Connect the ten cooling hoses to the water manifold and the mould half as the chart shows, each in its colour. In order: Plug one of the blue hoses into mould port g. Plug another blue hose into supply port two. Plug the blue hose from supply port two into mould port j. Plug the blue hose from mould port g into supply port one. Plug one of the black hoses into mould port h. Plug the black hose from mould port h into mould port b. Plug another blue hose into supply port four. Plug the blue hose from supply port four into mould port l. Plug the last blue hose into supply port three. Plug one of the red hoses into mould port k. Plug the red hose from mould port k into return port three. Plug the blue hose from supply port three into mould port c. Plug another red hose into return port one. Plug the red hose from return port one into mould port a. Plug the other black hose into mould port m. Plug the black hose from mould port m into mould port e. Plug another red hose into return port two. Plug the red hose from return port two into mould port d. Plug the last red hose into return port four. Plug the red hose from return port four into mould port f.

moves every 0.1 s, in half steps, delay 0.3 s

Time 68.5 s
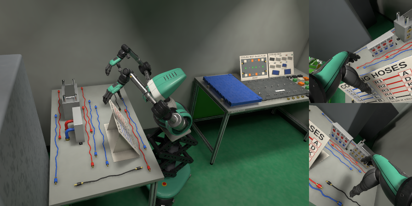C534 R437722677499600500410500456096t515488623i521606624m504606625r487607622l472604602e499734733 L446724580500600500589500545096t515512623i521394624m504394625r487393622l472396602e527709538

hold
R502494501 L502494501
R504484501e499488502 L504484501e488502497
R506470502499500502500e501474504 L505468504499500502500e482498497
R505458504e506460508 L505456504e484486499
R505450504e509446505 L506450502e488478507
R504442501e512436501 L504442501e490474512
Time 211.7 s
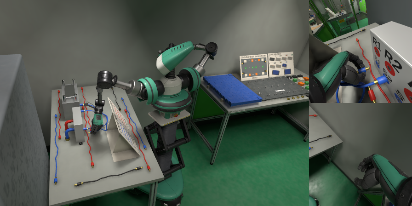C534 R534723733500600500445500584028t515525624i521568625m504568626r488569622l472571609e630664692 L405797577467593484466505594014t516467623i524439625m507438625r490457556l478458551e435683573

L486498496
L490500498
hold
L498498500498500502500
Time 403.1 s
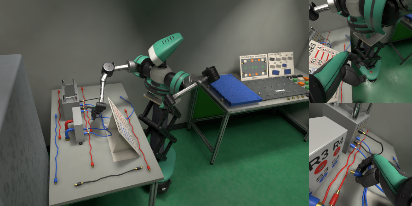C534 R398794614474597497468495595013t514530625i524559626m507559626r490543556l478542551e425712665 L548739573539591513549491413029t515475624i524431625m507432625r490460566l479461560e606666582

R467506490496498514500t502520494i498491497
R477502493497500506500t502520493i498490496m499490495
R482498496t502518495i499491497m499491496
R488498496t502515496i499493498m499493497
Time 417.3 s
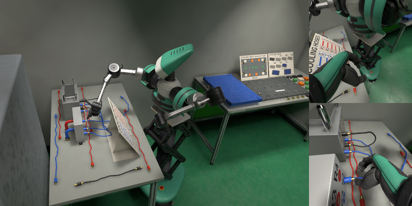C534 R392790614451587496517514597029t515525624i524569625m506568625r490540566l479539560e439708658 L539739519541591503527491404029t515475624i524431625m507432625r490460566l479461560e597666514

R499498506500498500500 B504507495
R498498504500498500500 B503506496
R498500504500498500500 B503506497
R499500504 B503504497
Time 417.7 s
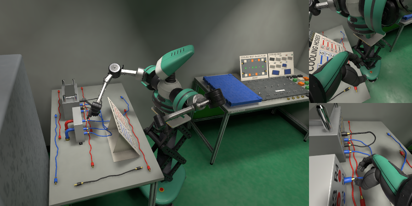C534 R393790614451587496517514597029t515525624i524569625m506568625r490540566l479539560e440708658 L538739516541591502526491404029t515475624i524431625m507432625r490460566l479461560e596666510

B502503497
B501502498
B501502499
R500498502
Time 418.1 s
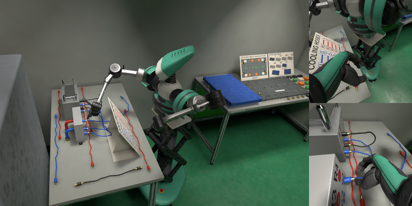C534 R392790614451587496517514597029t515525624i524569625m506568625r490540566l479539560e441708657 L537739513541591502525491404029t515475624i524431625m507432625r490460566l479461560e595666507

hold
hold
hold
R500472500500502500500
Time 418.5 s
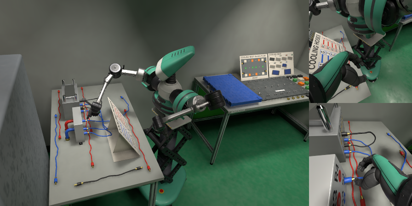C534 R392790614451587496518514597029t515525624i524569625m506568625r490540566l479539560e441708657 L537739513541591502525491403029t515475624i524431625m507432625r490460566l479461560e595666506

R502442498500504500500
R502412498498506498500
R502398498498508498500
R502388500498508498500
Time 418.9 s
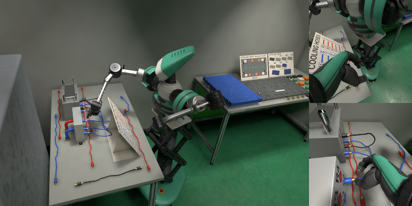C534 R392784614451587497519514597029t515525624i523569625m506568625r490540566l479539560e442705658 L537739513541591502525491403029t515475624i524431625m507432625r490460566l479461560e595666506

R507392507496510499500
R520402528490512499500
R533420552484514502500
R545450579480514503500e537494612
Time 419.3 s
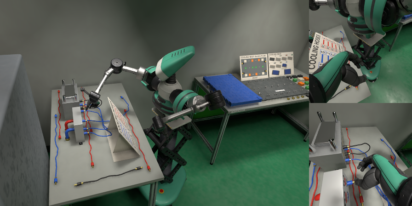C534 R393763614452587497524517596029t515525624i523569625m506568625r490540566l479539560e444698663 L537739513541591502525491403029t515475624i524431625m507432625r490460566l479461560e595666506

R553478594476514503500
R560496601474514505500
R560502601474514505500
R559504599474512505500
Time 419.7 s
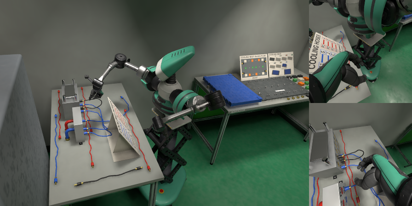C534 R402751628449585490532530590029t515525624i523569625m506568625r490540566l479539560e451697684 L537739513541591502525491403029t515475624i524431625m507432625r490460566l479461560e595666506

R559504597475512507500
R561504597479514507500
R561502597482514504500e616588565
R559502597490514501500e616558551
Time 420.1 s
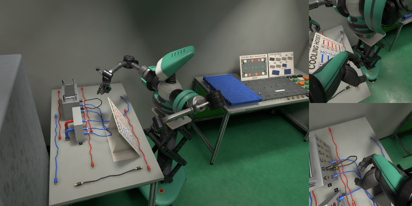C534 R414751648443580479538548579029t515525624i523569625m506568625r490540566l479539560e469714709 L537739513541591502525491403029t515475624i524431625m507432625r490460566l479461560e595666506

R557502597498514498500e612528540
R557500595507514493500e601498531
R557500595513512488500e596476526
R557500595516512486500e591460520
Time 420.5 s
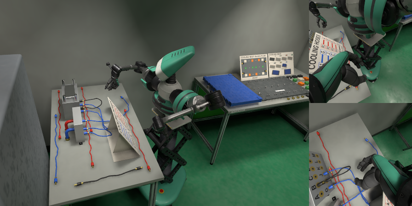C534 R426751667440576477543556571029t515525624i523569625m506568625r490540566l479539560e493727720 L537739513541591502525491404029t515475624i524431625m507432625r490460566l479461560e595666507

R557500595516514484500e591448514 Le500502500
R555498594516514484500e590436506
R555500594516514484500e591424498
R554510590516514484500e583416489
